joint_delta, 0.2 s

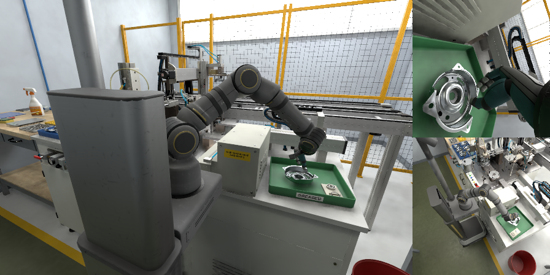R joints 37 49 -22 88 85 51 -140, 468 -358 74, 22 -24 -95, 91 41 11, 25, tips 13 21 104, 18 58 106, 3 58 106. Torso joints 595. Base. Camera -389 -298 470, 85 40 -34, 42 -91 0

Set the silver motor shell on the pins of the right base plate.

R403467501545557349466501t500500500 B500500500
